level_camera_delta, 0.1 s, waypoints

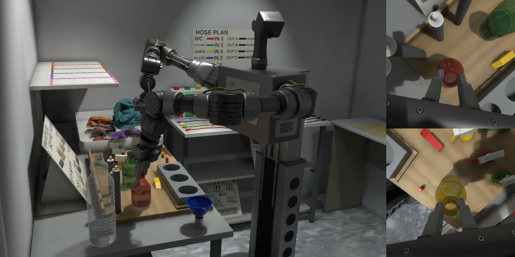R -206 505 1713, -1 100 -3, -96 0 27, 27. L -175 545 1255, -25 95 18, 58 0 81, 27. Base. Camera 695, 1 29 96, 100 -2 0

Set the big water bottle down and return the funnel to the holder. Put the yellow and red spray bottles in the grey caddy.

R502478497499500500494 L502479501500500500494 B500500500
